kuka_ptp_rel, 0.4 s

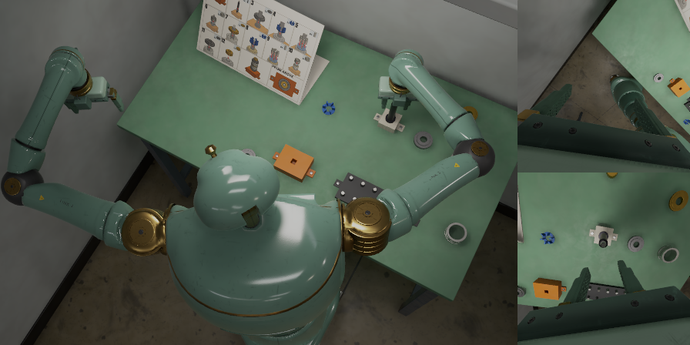R joints 75 61 -79 94 114 -104 -109, 464 -375 1047, 0 0 -100, -12 -99 0, 50. L joints 107 74 -82 103 153 -141 85, 394 419 1250, 0 0 -100, 0 -100 0, 110. Torso joints 448. Base. Camera -265 -117 2548, 34 8 -94, 0 -100 -9

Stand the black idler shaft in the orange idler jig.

R: PTP_REL {A1 -0.50, A2 -3.94, A3 1.02, A4 -8.54, A5 -0.80, A6 0.23, A7 -4.88}
R: GRIP(50.0)
L: PTP_REL {A1 -0.01, A2 -0.07, A3 -0.01, A4 -0.05, A5 -0.01, A6 0.00, A7 0.02}
